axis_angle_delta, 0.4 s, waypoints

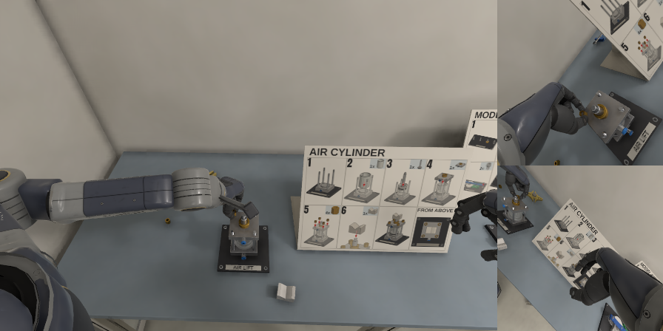R 402 -293 290, 0 0 -100, 87 50 0, 34, tips 15 22 125, 23 71 125, 6 71 125, -10 41 66, -21 39 60. L 455 155 127, -1 1 -100, -99 16 1, 0, tips 15 -36 124, 17 -58 125, 7 -44 72, -10 -41 64, -21 -40 57. Base. Head 15 45. Camera 111 21 666, 68 18 -71, 26 -97 0

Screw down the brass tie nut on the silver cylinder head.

right position: 0.1 0.1 0.0; gripper: 3.4; thumb: 0.0 0.0 0.0; index: 0.1 0.0 0.0; ring: 0.0 0.0 -0.1; little: 0.0 0.0 0.0
left position: 0.1 0.0 0.0; rotation: -0.01 0.00 -1.00 33.7; thumb: 0.5 -2.3 -0.9; index: 0.3 2.2 -0.9; middle: 0.0 0.0 -0.5; ring: 0.0 0.0 -0.5; little: 0.0 0.0 -0.4
base: 0.0 0.0 0.0
head: 0.0 -0.1
